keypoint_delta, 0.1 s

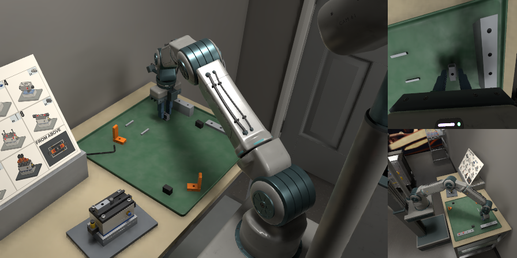R -33 893 1222, 1 100 0, 69 -1 73, 27. Base. Camera 922, 5 62 79, 100 -8 0

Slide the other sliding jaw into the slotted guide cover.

R500500500 B500500500
